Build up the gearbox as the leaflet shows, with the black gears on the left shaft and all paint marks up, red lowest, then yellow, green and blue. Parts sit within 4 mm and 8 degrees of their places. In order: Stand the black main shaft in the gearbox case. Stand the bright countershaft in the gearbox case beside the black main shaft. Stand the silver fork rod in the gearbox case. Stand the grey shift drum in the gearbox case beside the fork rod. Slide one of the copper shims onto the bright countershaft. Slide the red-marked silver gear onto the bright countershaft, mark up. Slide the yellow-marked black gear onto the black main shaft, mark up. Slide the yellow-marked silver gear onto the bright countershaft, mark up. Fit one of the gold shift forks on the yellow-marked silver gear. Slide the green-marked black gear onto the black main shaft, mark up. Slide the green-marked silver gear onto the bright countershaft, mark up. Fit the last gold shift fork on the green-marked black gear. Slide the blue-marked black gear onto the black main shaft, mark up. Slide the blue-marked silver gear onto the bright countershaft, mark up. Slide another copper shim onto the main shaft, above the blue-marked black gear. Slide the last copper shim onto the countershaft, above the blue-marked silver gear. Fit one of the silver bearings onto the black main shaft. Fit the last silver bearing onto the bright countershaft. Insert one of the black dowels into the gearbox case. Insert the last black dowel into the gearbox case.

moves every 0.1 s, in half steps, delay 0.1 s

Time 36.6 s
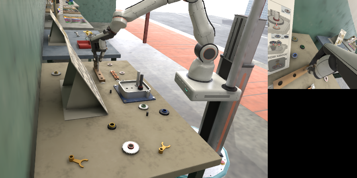C527 R456607561500600500415500552000t521551677i523577678m509563590r486559581l469559573e580499549

R550468447500508500500
R562480433499510498500t502511497i502489497r500502499
R571490423499512498500t502513496i502487496
R572494425501512497500t502514496i502485495
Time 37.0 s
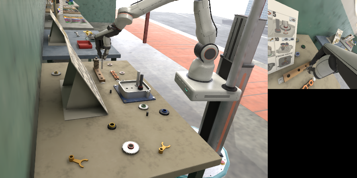C527 R463601553499600500417499556000t521551677i523577678m509564590r485560580l469559572e590495546

R574494425501512497500t502516495i503483494
R573494423499512496500t502518494i503482493
R573494423499512496500t502519494i503481493
R573494421499512496500
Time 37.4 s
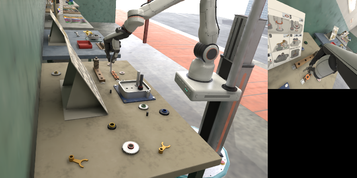C527 R480599534499600501423499564000t521551676i523577679m509564590r486561579l469559572e599492543

R573494423499512496500t503519494
R572494425499510496500
R572496425499510496500
R570498426499512496500
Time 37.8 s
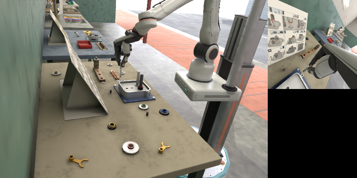C527 R496598517499600501430498571000t521552676i523577679m509564589r486561579l469559572e606490541

R566504432499510496500
R557512443499508496500
R540522461499506496500
R519526481
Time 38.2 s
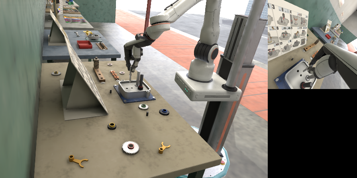C527 R508598504499600501435498576000t521552676i523577679m509564589r486561579l469559572e608490538

R507524496
R503512501497500497500
hold
hold
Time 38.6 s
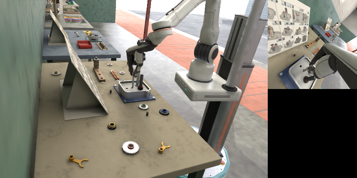C527 R512603500500600501436500577000t521552676i523577679m509564589r486561579l469559572e606491536

hold
hold
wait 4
R501500504501500504500
R502502506504500505500
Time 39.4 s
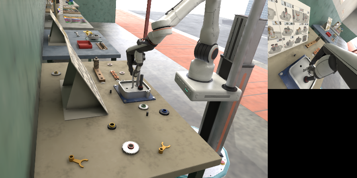C527 R512603500501600500436500577000t521552676i523577679m509564589r486561579l469559572e606491536

R503502508504500505500
R501504508504500505500
R500506506
R501508504t503515495i503484494m500500499
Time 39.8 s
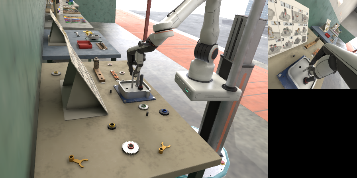C527 R512604501497600503436496577000t521552676i523577679m509564589r486561579l469559572e607491536

R501508502t503510497i502490496
R501508502t502508498i501491497
R501504502
hold
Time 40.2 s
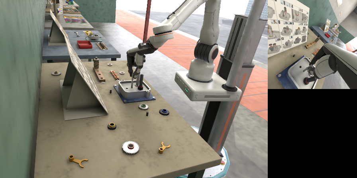C527 R511606501497600503436495577000t522551677i523577679m509564589r486561579l469559572e606491535

hold
R501506502
R501514502
R501518502
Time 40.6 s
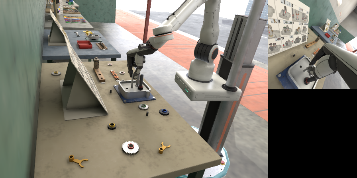C527 R511607501497600503436495577000t522551677i523577679m509564589r486561579l469559572e606491535

R501514502
R503508503
R503502503
Rt502510497i502489496
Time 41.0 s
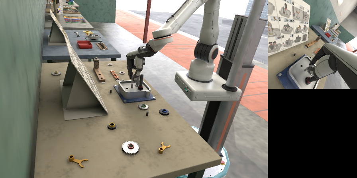C527 R512610501496600503436495577000t522551677i523577679m509564589r486561579l469559572e604492534

Rt502512496i502487495
Rt502514495i503486494
Rt502516495i503484494
Rt501513496i502487495
R501500502t500504499i500495499
Rt500499500i499500500
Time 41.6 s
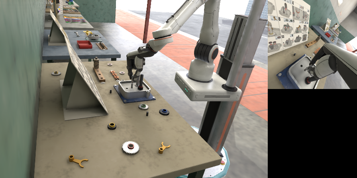C527 R512610501496600503436495577000t522552676i523577678m509564589r486561579l469559572e604492534

Rt500498500i500501500
Rt500498500i500501499
Rt501498500i500502500
Rt500494500i499508500m500499502r500499502l500499502
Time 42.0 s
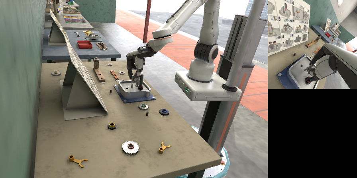C527 R512610501496600503436495577001t522549676i523578678m509564589r486561579l469559572e604492534

Rt500490500i498513500m500500503
Rt500493500i499510500m500498510r500497508l501497507
Rt500498500m500499506r500498505l501498504
R501496502t500502500m499499510r500498509l501498508
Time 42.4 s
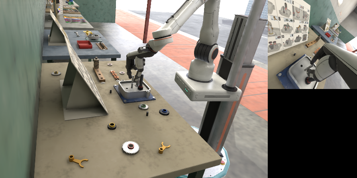C527 R512610501496600503436495577014t522541676i522589678m509563593r486560583l468558575e604492534

R501486502m499500507r500499507
R499470504m499500507r500499506l501499506
R493450511497500499500
R487438517497502497500m500500502r500500501
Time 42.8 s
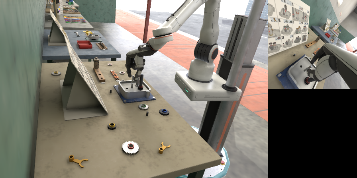C527 R511607501496600503436495577012t522542676i522591678m509562603r486557592l469556583e606491535

R482434523497502497500r500500501
R481446525499502496500
R484472522499500496500
R490500514499500498500
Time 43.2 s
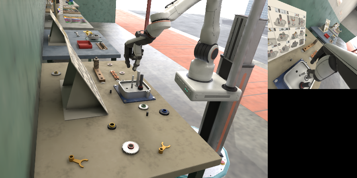C527 R508594505499600501437499578012t522542676i522591678m509561605r486557594l470555584e609490540

R496508508
hold
hold
hold
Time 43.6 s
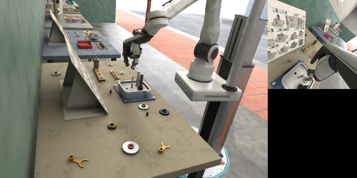C527 R507595507500600500437500578012t522542676i522591678m509561605r486557594l470555584e609490540

Rt500499501i499503501m500500502
Rt499487503i500516503m499499514
Rt499466503i501533503m498518547
Rt500456500i506542500m497558566
Rt501457496i510535497m500577555
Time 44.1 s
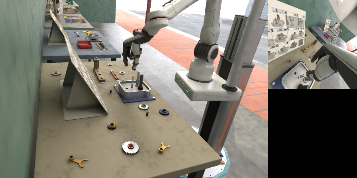C527 R507595507500600500437499578024t521535679i522601681m508560614r486557594l470555584e609490540

Rt501472495i509525495m502561524
Ri506514497m503532503
Rt500495499m502516499
hold
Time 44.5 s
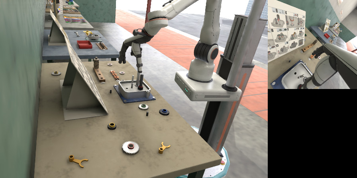C527 R507595507500600501437499578136t522486675i532647677m508639678r486557594l470555584e609490540

hold
Rm500502500
R496492508t500505501i500491501m500493500
R487478517t500511501i500485501m500488500
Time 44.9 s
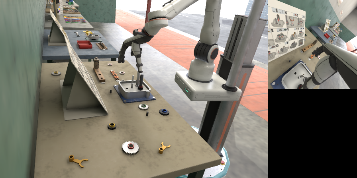C527 R507595507500600501437499578136t521484675i533649677m509649678r486557594l470555584e609490540

R470476537t500512501i500485501m500488500
R454486558t500513500i500488500m500488500
R442498572t500513500i500488500m500488500
R436504580t500513500i500489500m500488500
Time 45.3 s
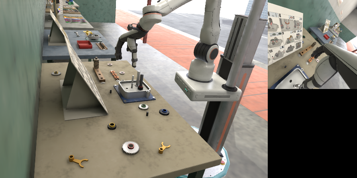C527 R501591514500600500437500578114t522498677i533631678m509635678r486557594l470555584e608490541

R435506583t500513500i500488500m500488500
R433506584t500512500i500488500m500488500
R434508581t500511500i500488500m500488500
R434508581t500510500i501488500m500488500
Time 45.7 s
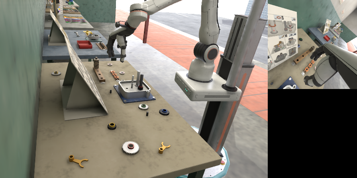C527 R485593534501600500437501578078t522516676i533614678m509617678r486557594l470555584e601491542

R434508581t500510500i500495500m500488500
R435508583t500509500i500495500m500495500
R436508580t500507500i500496500m500495500
R434508581t500502500m500497500
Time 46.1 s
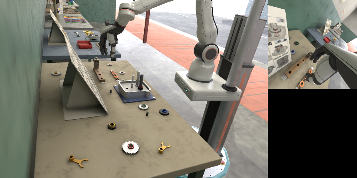C527 R472595549501600499437501578058t522526677i533606678m509605678r486557594l470555584e591494544

R434510581t500498500i500499500m499500500
R438510578t500504500i500497500m500498500r500500499l500500499
R445516569t500502500i500500499m500499500r500499500l501500500
R455526555501502504500t500503500i500498500r500500499
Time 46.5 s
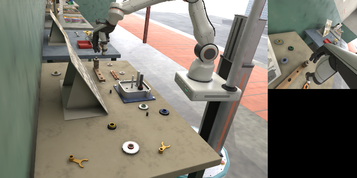C527 R456598568501600499437501578051t522530677i534601678m509603678r486557593l470555584e580499547

R472530535i500501500r500500501l500500501
R487530517
R497522503i500501500
hold
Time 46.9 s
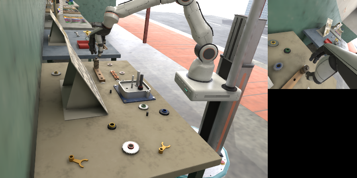C527 R451603575501600499438501578049t522531677i534601678m509602678r486557594l469555585e572504550

hold
hold
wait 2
R504498499
hold
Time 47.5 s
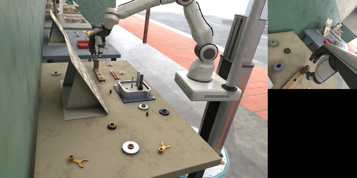C527 R451605574500600500438500578050t522531677i534602678m509602678r486557594l469555585e572504550

hold
hold
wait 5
R501514497
R500530494500498500500
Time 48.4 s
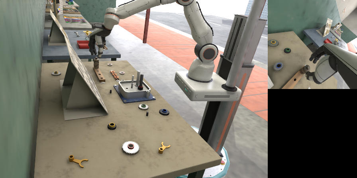C527 R451605574500600500438500578050t522531677i534602678m509602678r486557594l469555585e572504550

R501538496
R502534499
R502524499
R502518499
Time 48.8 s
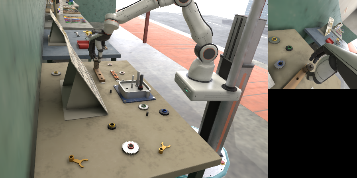C527 R451612573500600500437500578050t522531677i534602678m509602678r486557594l469555585e570505550

R502510499
hold
hold
R503496501
hold
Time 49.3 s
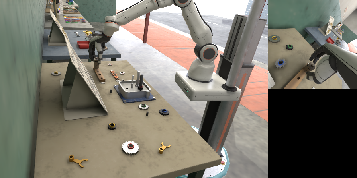C527 R451615573500600500437500578050t522531677i534602678m509602678r486557594l469555585e569506550

hold
hold
R501496502
hold
R503498501
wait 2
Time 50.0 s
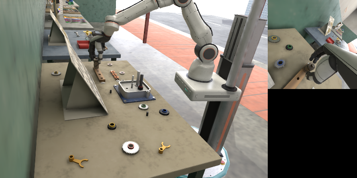C527 R451615574500600500437500578050t522531677i534602678m509602678r486557594l469555585e569506550

Rt500505500i500495500m500495500
hold
Ri500495500m500495500
Rt500504500i500495500m500495500
Rt499504500i500495500m500495500
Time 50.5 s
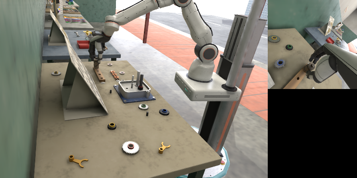C527 R451615574500600500437500578041t522535677i534597678m509598678r486557594l469555585e569506550

Ri500495500m500495500
Rt500504500i500495500m500495500
Rt500504500i500495500m500495500
Rt500505500i500495500m500495500
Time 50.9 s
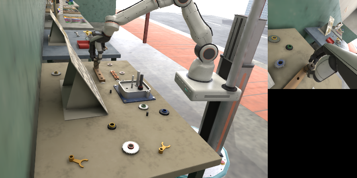C527 R451615574500600500437500578031t521539677i534592678m509592678r486557594l469555585e569506550

Rt500501500i500499500m500499500
Rt501507498i499498499m500498499r500500498l501500499
Rt501513497i499495498m500496498r500500496l501501496
Rt501516496i499493498m500494497r500500496
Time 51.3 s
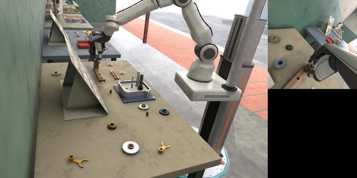C527 R451615574500600500437500578028t521540677i534589678m509589678r486557594l469555585e569506550

Ri499492498r500500496l501501496
Rt501515496i499491498m500492497r500500496l501501496
Rr500500496
Rr500501496l500501497
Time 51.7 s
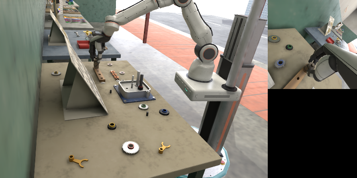C527 R451615574500600500437500578025t521542677i534589678m509588678r486557589l470557580e569506550

Rr500501496l500501497
hold
Rr499501496l500501497
R502490499
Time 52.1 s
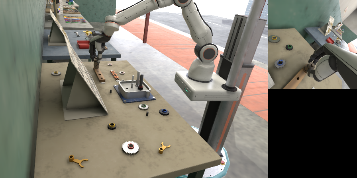C527 R451615574500600500437500578025t521542677i534588678m509588678r486558584l470558576e569506550

R502472499
R502456499r500502498l500501498
R505450496
R518454477
